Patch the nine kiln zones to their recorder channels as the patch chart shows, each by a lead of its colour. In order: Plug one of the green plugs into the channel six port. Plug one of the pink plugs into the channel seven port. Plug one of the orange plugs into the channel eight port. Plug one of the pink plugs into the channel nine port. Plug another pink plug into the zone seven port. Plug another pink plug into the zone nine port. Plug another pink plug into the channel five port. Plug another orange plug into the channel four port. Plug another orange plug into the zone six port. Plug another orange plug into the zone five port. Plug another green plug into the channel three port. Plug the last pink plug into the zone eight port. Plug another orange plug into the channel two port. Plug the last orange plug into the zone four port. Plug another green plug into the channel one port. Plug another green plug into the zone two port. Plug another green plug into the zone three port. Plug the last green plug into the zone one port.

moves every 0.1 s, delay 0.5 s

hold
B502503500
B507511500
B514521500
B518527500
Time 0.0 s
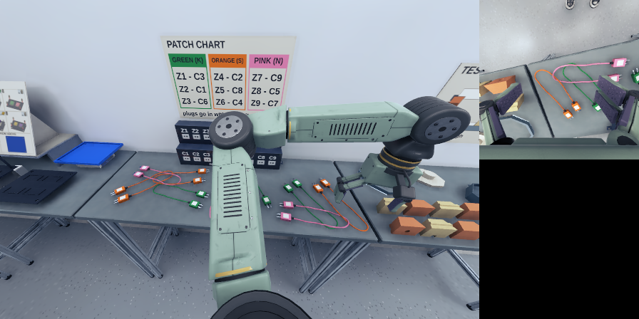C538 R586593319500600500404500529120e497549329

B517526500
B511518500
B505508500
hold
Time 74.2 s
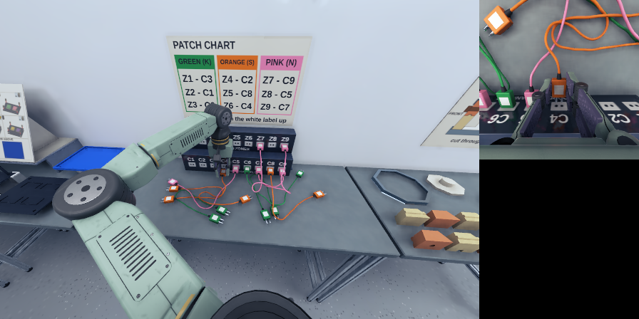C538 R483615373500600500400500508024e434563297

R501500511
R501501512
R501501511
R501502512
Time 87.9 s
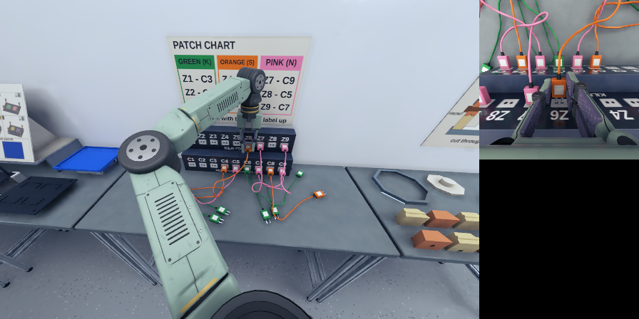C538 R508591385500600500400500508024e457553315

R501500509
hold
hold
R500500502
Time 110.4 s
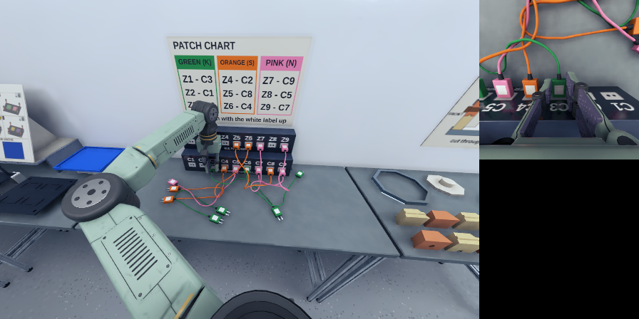C539 R471615379499600500400499508024e434567298

hold
R500500501
hold
hold
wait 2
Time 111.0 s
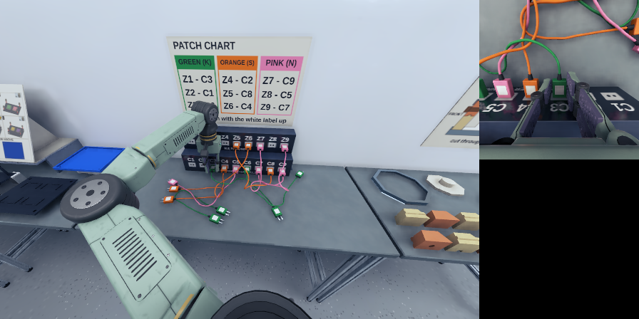C538 R471615380499600500400499508034e434567298

R500485499500498500500
R499468498500495500500
R499452497500485500500
R497448496499474500500
R487454493499467500500
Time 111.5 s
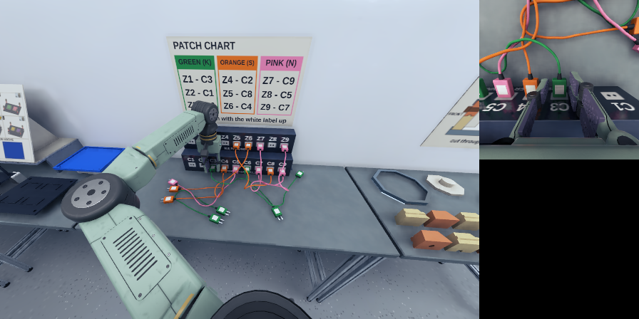C538 R471615380500600500400500508036e434567298

R473469490500465500500
R458494488500464500500
R451517488500465500500
R449530488500465500500
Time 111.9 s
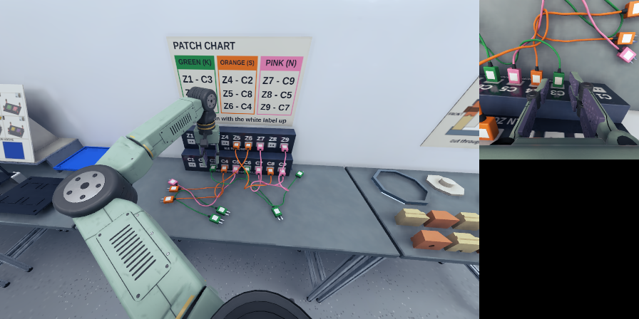C538 R470598379500600500401500487036e436558298

R451531488500467500500
R454527489500472500500
R459524490500479500500
R470517493500489500500
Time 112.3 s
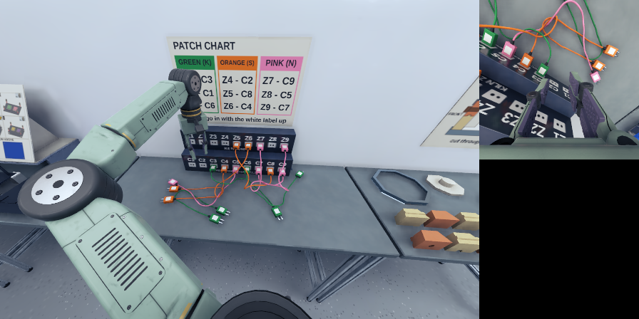C538 R455593374500600500420500440036e432555290

R478512495
R490506498
hold
hold
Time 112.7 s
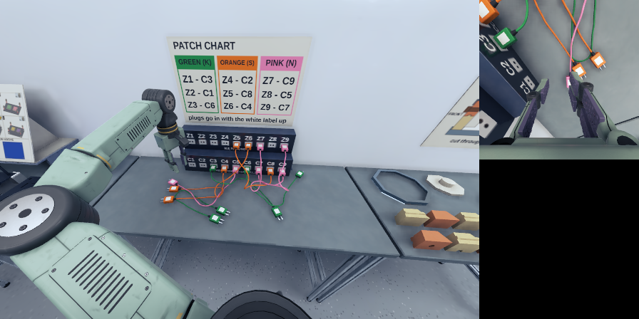C538 R437605369500600500449500414036e426560281

hold
hold
R490507504
R481517507500501501500
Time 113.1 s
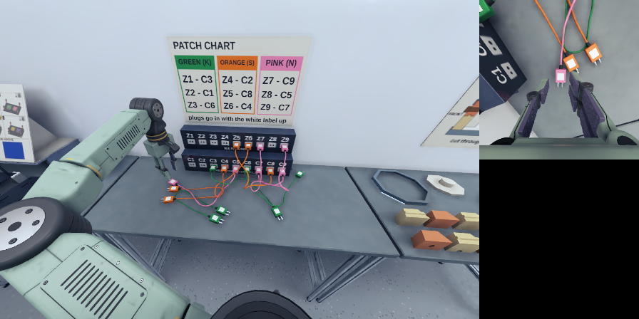C538 R431608368501600500453500412036e425562279

R482528506
R492533503
R498529501
R500518500
R500509500
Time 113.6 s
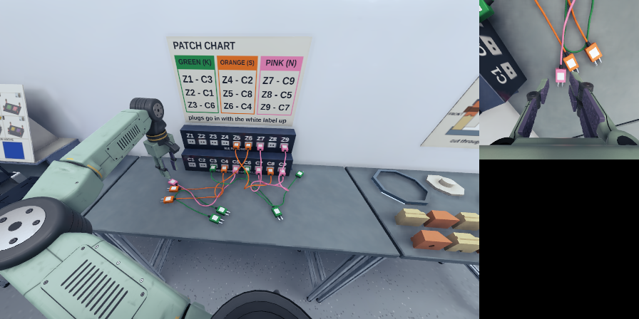C538 R428610369500600500452500412036e425563280

hold
R504501498
R507500496
R509500494
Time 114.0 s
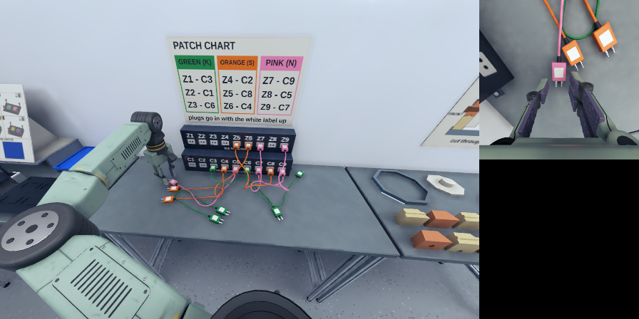C538 R425622370500600500452499413036e424569280

R509499495
R509500495
R509500495
hold
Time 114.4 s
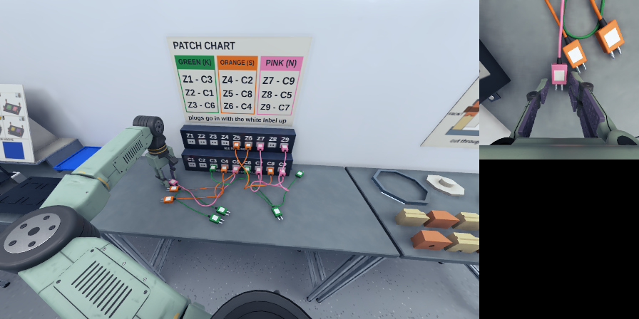C538 R426623369499600500452499413036e424569279

R502500499
hold
hold
R504500498
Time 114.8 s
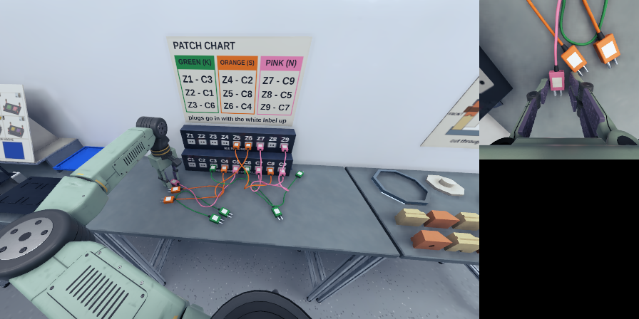C538 R429623368499600500452500412036e423569278

R507500496500501500464
R506500497
hold
R500500500
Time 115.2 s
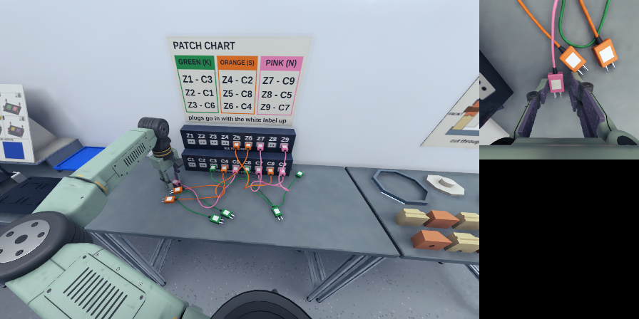C538 R430623367499600500452500412036e423569277

hold
hold
hold
hold
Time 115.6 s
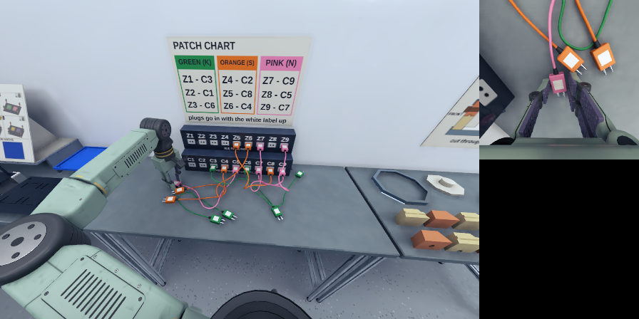C538 R433623366499600500451500413025e422569276

hold
hold
R500500500500500500512
hold
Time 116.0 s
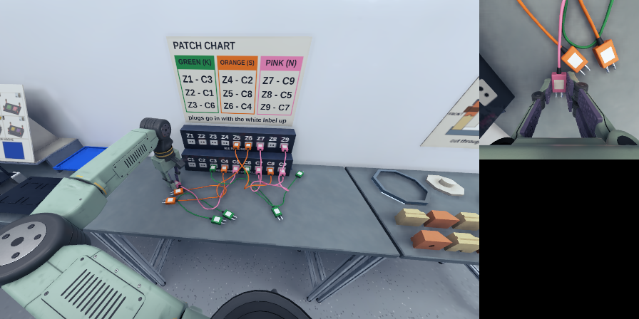C538 R432623366499600500451500413024e422569276

hold
hold
hold
hold
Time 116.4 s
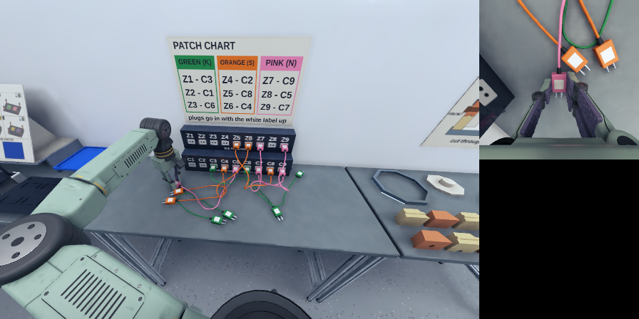C538 R432623366499600500451500413025e422569276

hold
hold
R502499499499499498500
R504498498498499495500
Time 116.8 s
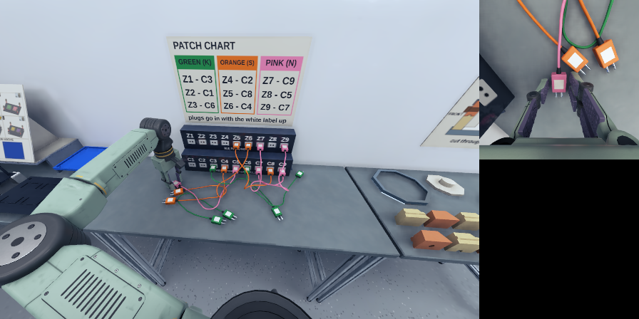C538 R432623366499600500451499413036e422569276

R506498498497499494500
R506499498497500494500
hold
R501500499
hold
R500500499500499500464
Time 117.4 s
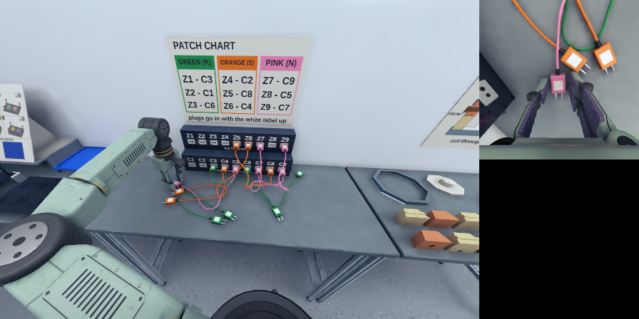C538 R434623365505600497452500412036e423570277

hold
hold
hold
hold
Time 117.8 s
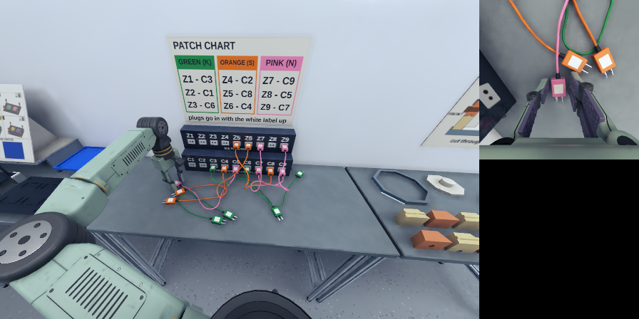C538 R435622365508600496452500412036e423570278

hold
hold
hold
hold
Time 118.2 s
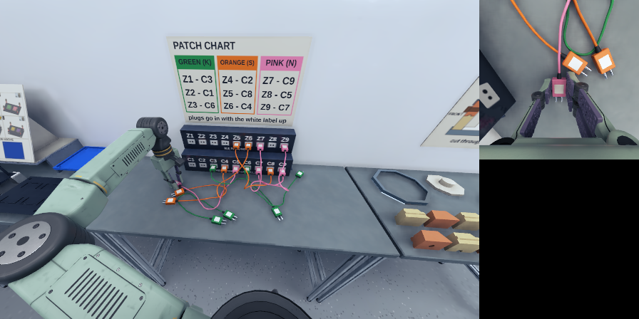C538 R435622364508600496452500412024e423570277

hold
R500487501500501500500
R501472501
R507457501500505500500
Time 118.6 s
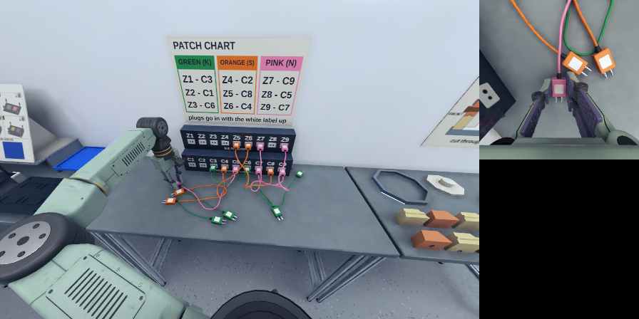C538 R435622364508600496452500412024e423570277

R515452501500509501500
R528454502501514501500
R539462503501518501500
R546469504501520501500
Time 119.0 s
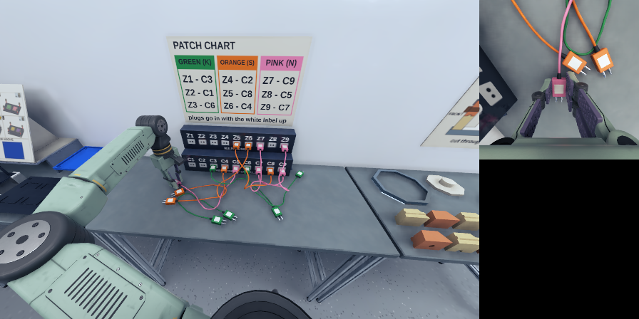C539 R435619365508600496452500412024e423569277

R550472504500520501500
R552475504501521501500
R553477504501521501500
R555484504501521501500
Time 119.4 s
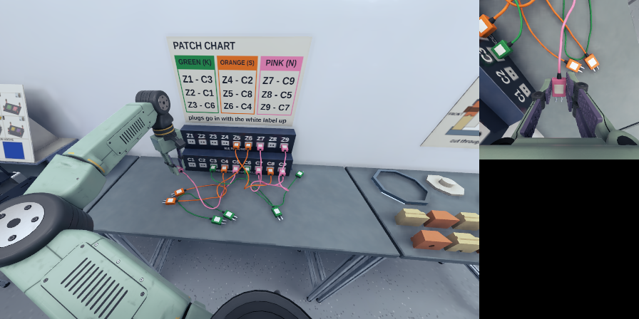C538 R443600365506600496439501421024e426560280

R555489505501520500500
R557494505502521500500
R556496505502520500500
R556497505502520500500
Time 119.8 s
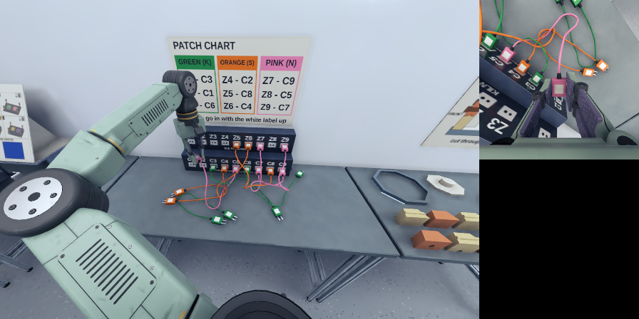C538 R464589367503600496418500442024e431554287

R558498505501520500500e527496526
R557499505501519500500e528496524
R557500505501518500500
R557501505501513499500
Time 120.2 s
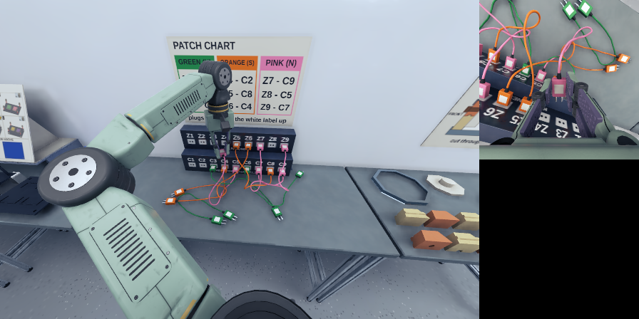C538 R490585370500600498404500472024e441551300

R554503507501508499500
R544508512
R530513516
R514515516
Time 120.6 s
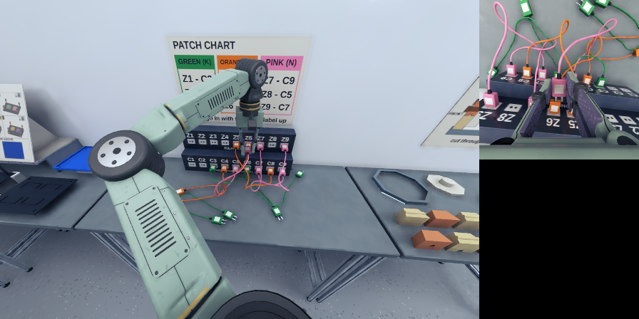C538 R514584372499600499400499500024e453549311

R505513512
R500507507
hold
hold
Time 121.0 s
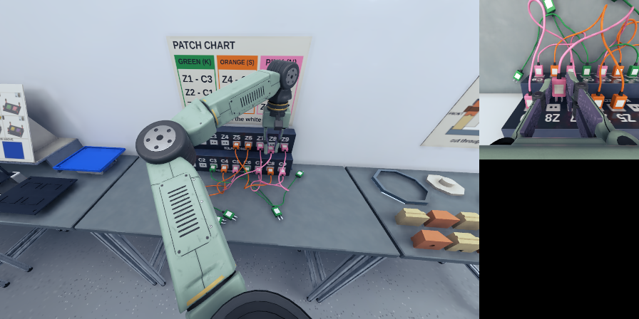C538 R531586376500600500400500507024e464549318

hold
hold
R500500502500501500500
R501499504
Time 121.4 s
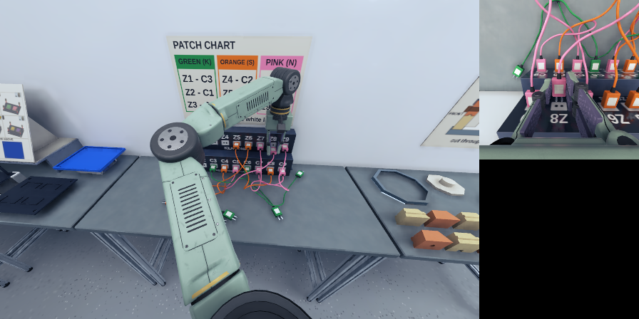C538 R533590380500600500400500507024e468552322

R501500506
R501500507
R501500508
R500500509
R501500510
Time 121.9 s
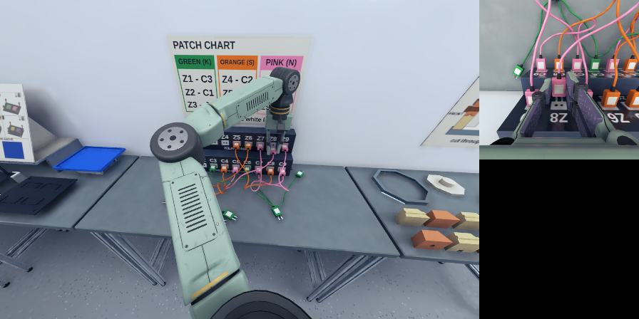C538 R533590381500600500400500508024e468552322

R501499511
R501499511
R501499511502500500500
hold
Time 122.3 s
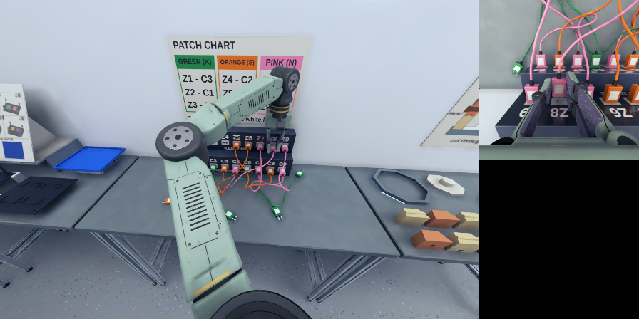C538 R534590384500600499400500508024e471552323

R501499506
hold
hold
R500499502
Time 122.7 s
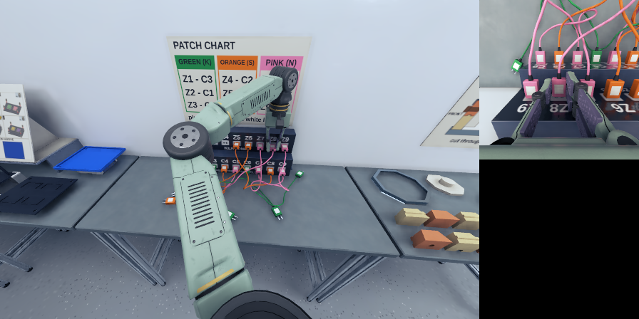C538 R534590387500600498400500508024e473552325

R500499498
R500499498
R500499498
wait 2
R500499499500500500512
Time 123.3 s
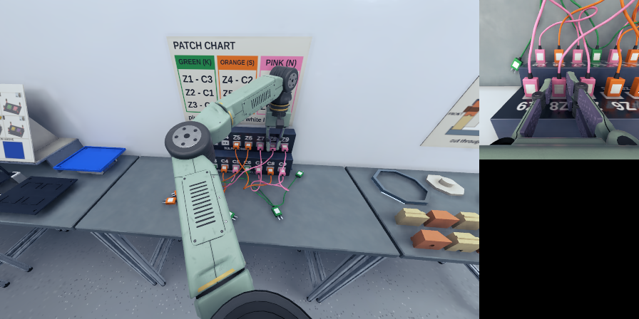C538 R534590387500600499400500508024e474552325

R500499500
R500499501
hold
hold
hold
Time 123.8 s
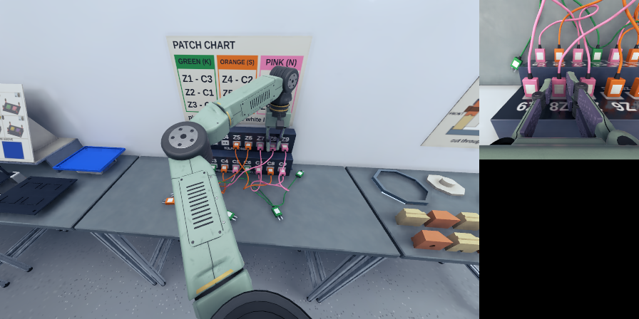C539 R534591386500600500400500508024e472552324

hold
hold
R496487495500499500500
R488476490500496500500
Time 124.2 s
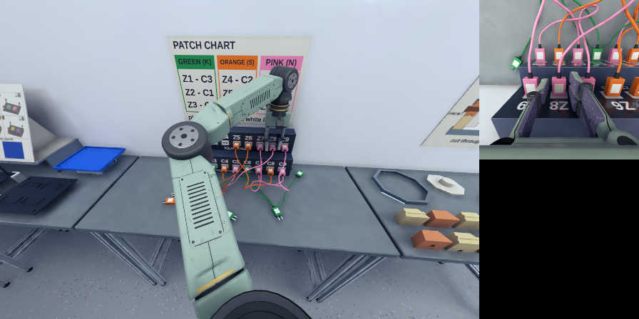C538 R534590387500600500400500508036e473552324

R470479485500486500500
R452490483500475500500
R442499483499465500500
R442501483499460500500
R443502483499457500500e462491465
R443502483499457500500
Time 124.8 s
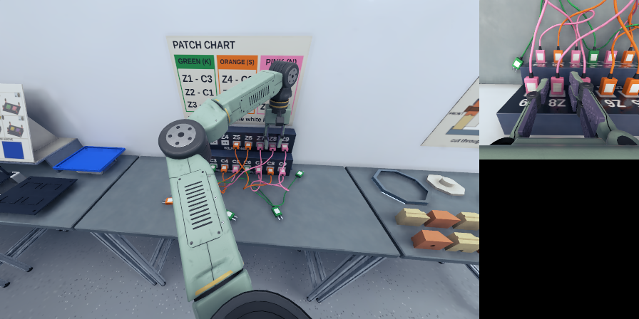C538 R530584384500600501400500503036e468549321

R441503482499456500500
R441505482500456500500
R442508483500456501500
R443511483499456500500e475505466
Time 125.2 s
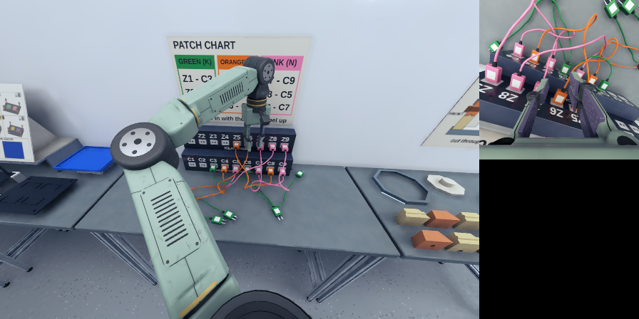C538 R510583378500600501408500461036e454547311

R444517483499456500500e475514469
R447523484500457500500e477515470
R449528485500458500500e481510469
R453530486500462500500
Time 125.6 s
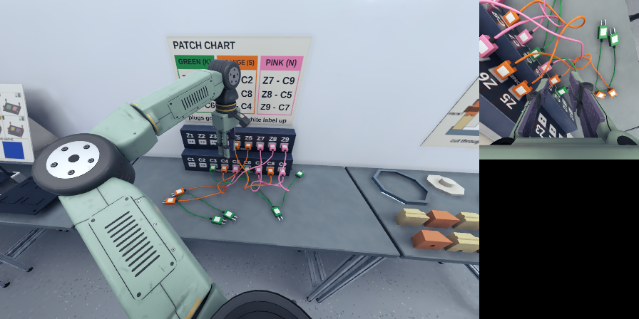C538 R487585370500600501448501414036e440544295

R459530488499473500500
R466528489499484501500
R475523493500493501500
R484517495
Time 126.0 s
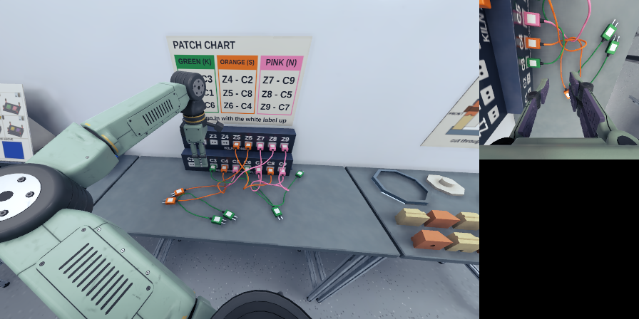C539 R461593362500600500516500401036e428549277

R493509498
hold
hold
hold
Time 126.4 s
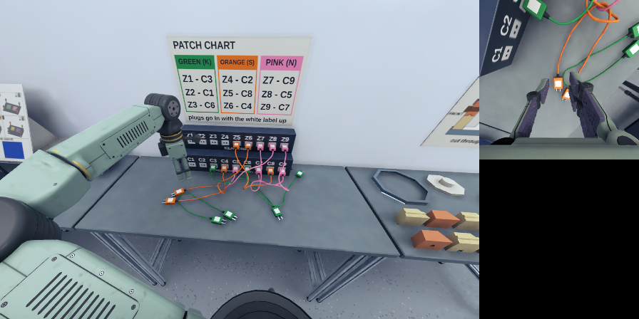C538 R446604358500600499548499412036e425552271

R500500500
R500506500500500500497
R500517501
R500526501500501500500
R500529501
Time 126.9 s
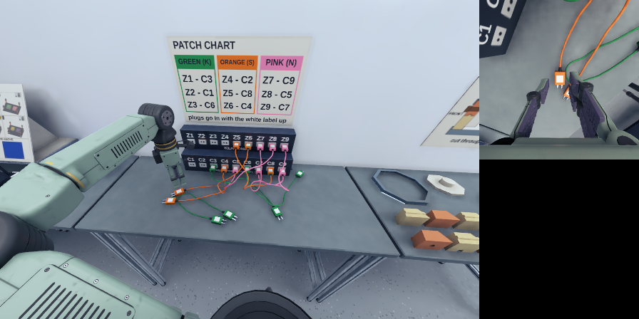C538 R442608356500600500549500413036e423555268

R499524500
R499518500
R500511500
hold
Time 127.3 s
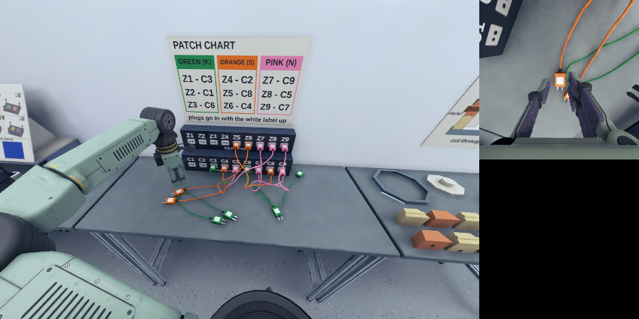C538 R442614356500600500549500413033e422557269

R500502500
R500502500500500500467
hold
hold
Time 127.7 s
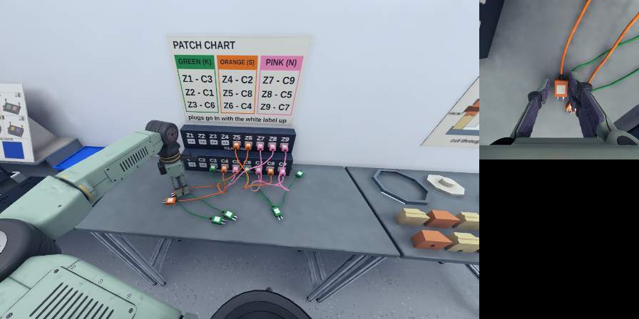C538 R442622357500600500549500413033e421561269

hold
hold
hold
hold
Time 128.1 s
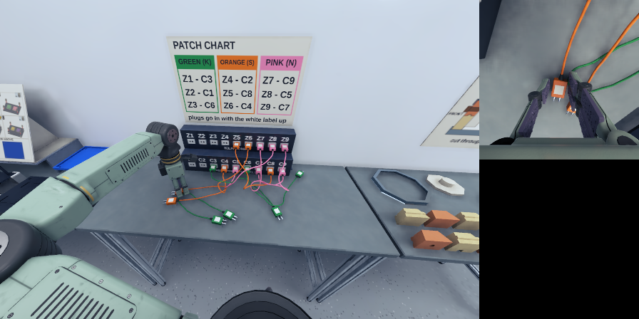C538 R442622357500600500549500413031e421561269

hold
hold
hold
R500488500500501500500
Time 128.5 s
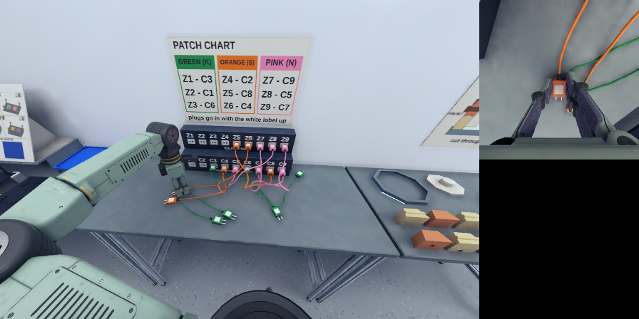C538 R442623356500600500549500413024e421561269

R500475501500505500500
R502468502500520500500
R505471504500536500500
R507477505500546500500
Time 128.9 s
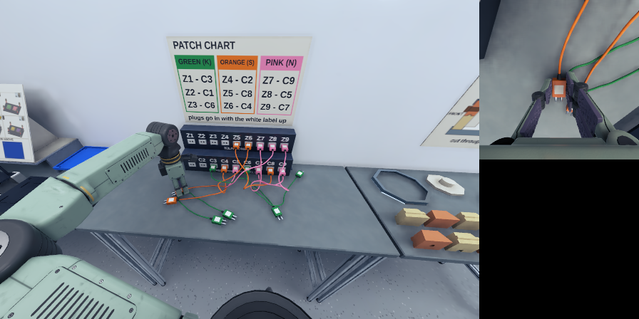C538 R442623356500600500549500413024e421561269

R509483506500548501500
R511486507500548501500
R512488508500547501500
R512489509500547500500
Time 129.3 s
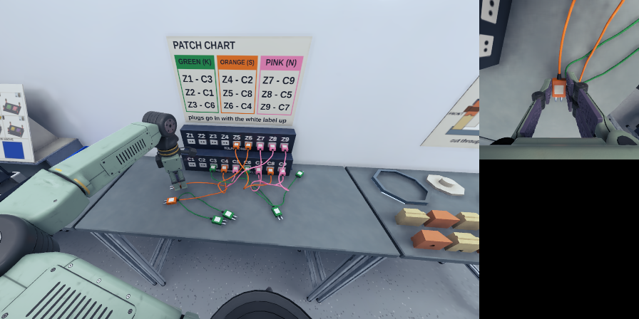C538 R442613357500600500532500405024e422558269

R513490510500547500500
R513491510500548500500
R514493511501548500500
R515497513501549500500
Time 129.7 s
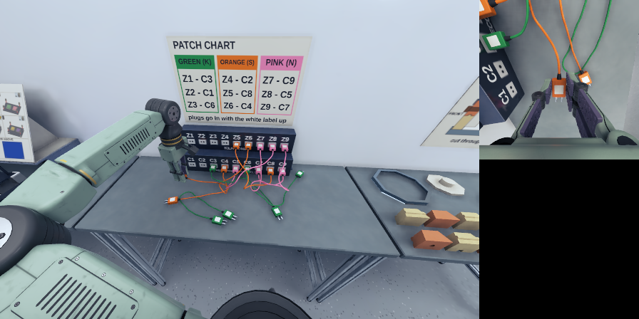C538 R447605360499600500456500410024e424558274

R515504516501545501500
R512519518501532500500
R508532518500517500500
R504532515500507500500
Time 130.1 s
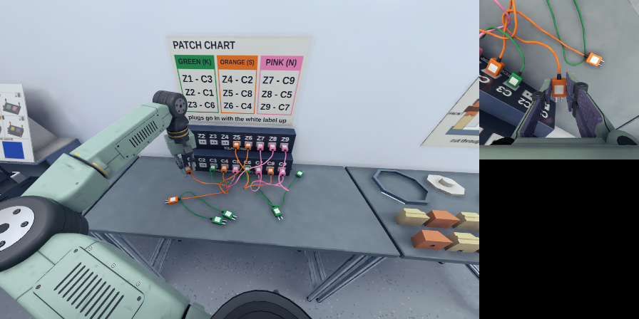C538 R453601364500600501409500458024e426560280

R502523510
R500511504
hold
R500500500
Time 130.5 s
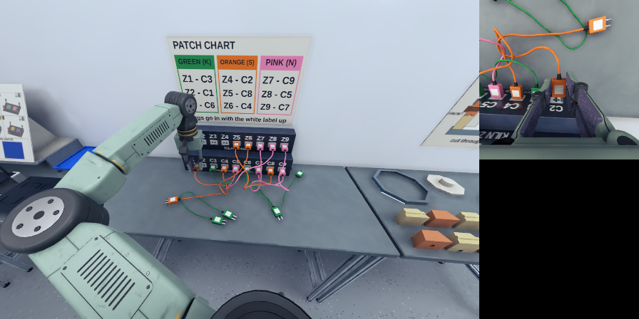C538 R457608371500600502400500504024e428565287

hold
hold
R500500502499500500500
R500500505498501500500
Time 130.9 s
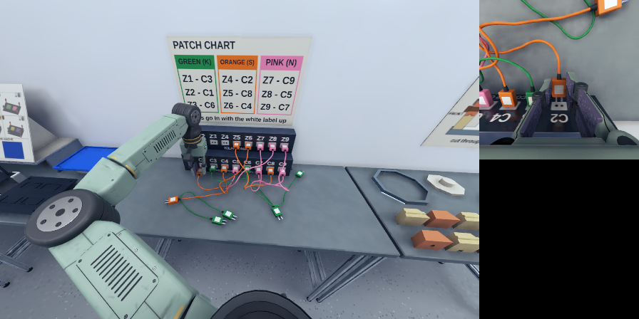C538 R458614374500600502400500507024e428568289

R501501507
R500501508
R500500509
R501499510
R501501511
R501501512
